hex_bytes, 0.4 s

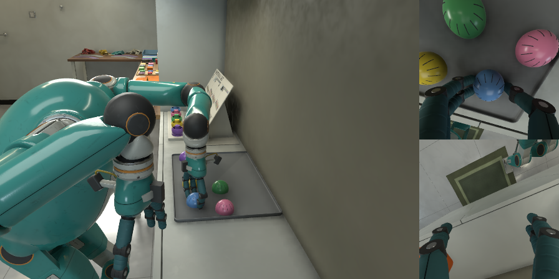R -111 376 416, 0 100 0, 23 0 97, 126, tips 0 -75 146, 12 74 147, -12 74 147. L -32 523 792, 0 100 0, 42 0 -91, 47, tips 0 33 145, 12 -31 146, -12 -32 146. Base. Camera 543, 1 38 92, 100 -2 0

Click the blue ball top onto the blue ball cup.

80080080080080080000080080080080080080080080080080581A60E800800800C048007E67F38008357F28008337F1800800800
